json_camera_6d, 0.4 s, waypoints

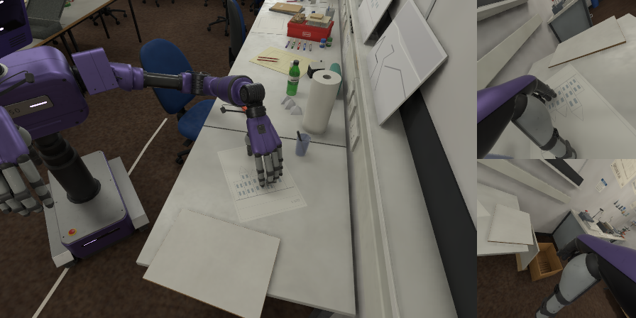R -616 65 841, 0 68 73, 53 62 -58, 168, tips 26 -18 216, 37 182 218, 7 183 219, -22 184 213, -49 181 180. L 85 35 1270, 2 69 72, -31 -68 66, 168, tips 24 16 216, 37 -180 219, 7 -183 219, -22 -181 213, -49 -176 183. Camera 977, 0 -68 -73
{"right": {"position": [-0.616, 0.065, 0.841], "rotation": [0.848, -0.389, 0.361, 0.530, 0.621, -0.578], "gripper": 0.168, "thumb": [0.026, -0.018, 0.216], "index": [0.037, 0.182, 0.218], "middle": [0.007, 0.183, 0.219], "ring": [-0.022, 0.184, 0.213], "little": [-0.049, 0.181, 0.180]}, "left": {"position": [0.085, 0.035, 1.270], "rotation": [-0.952, 0.232, -0.201, -0.306, -0.684, 0.662], "gripper": 0.168, "thumb": [0.024, 0.016, 0.216], "index": [0.037, -0.180, 0.219], "middle": [0.007, -0.183, 0.219], "ring": [-0.022, -0.181, 0.213], "little": [-0.049, -0.176, 0.183]}}

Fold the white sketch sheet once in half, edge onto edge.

{"right": {"position": [-0.615, 0.065, 0.841], "rotation": [0.848, -0.389, 0.359, 0.530, 0.619, -0.580], "gripper": 0.168, "thumb": [0.026, -0.018, 0.216], "index": [0.037, 0.182, 0.218], "middle": [0.007, 0.183, 0.219], "ring": [-0.022, 0.184, 0.213], "little": [-0.049, 0.181, 0.180]}, "left": {"position": [0.052, 0.031, 1.284], "rotation": [-0.871, 0.355, -0.338, -0.491, -0.625, 0.607], "gripper": 0.165, "thumb": [0.028, 0.011, 0.217], "index": [0.037, -0.180, 0.219], "middle": [0.007, -0.179, 0.219], "ring": [-0.022, -0.181, 0.213], "little": [-0.049, -0.179, 0.181]}}
